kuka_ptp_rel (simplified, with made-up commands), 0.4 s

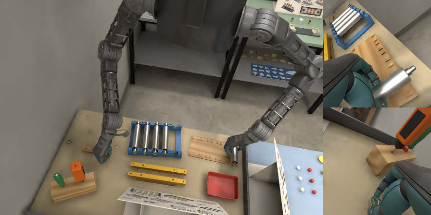R joints 2 29 -34 84 -5 -48 63, 469 -268 44, -2 5 -100, 95 -32 -3, 11, tips 16 28 124, 15 64 125, 6 43 69, -10 40 61. L joints -31 57 -22 104 68 -41 -75, 202 338 54, -2 21 -98, -11 97 21, 26, tips 17 -26 124, 21 -68 125, 4 -67 126, -13 -67 122. Torso joints 659. Base. Camera 981 113 1211, -61 -15 -78, -30 95 6

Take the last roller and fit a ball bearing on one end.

R: PTP_REL {A1 -8.05, A2 2.65, A3 6.58, A4 12.87, A5 21.77, A6 -1.02, A7 4.07}
R: GRIP(0.0)
R: SET_thumb({thumb_x -0.1, thumb_y 2.3, thumb_z -1.4})
R: SET_index({index_x 0.8, index_y -3.3, index_z -1.3})
R: SET_middle({middle_x 0.1, middle_y 1.1, middle_z -2.4})
R: SET_ring({ring_x 0.0, ring_y 1.0, ring_z -1.7})
L: PTP_REL {A1 1.05, A2 -10.94, A3 4.76, A4 11.59, A5 -23.02, A6 -10.63, A7 36.58}
L: GRIP(11.3)
